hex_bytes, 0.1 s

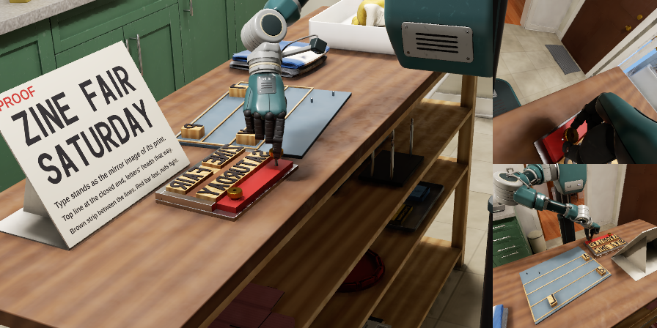R 27 610 1404, 0 100 0, -2 0 -100, 10, tips 16 30 124, 16 65 125, 6 45 62, -10 43 56, -22 42 50. Base. Camera 664, -2 41 91, 100 5 0

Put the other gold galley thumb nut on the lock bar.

80280780D800800800FFF800800800800800800800800800800800800800800800800800800
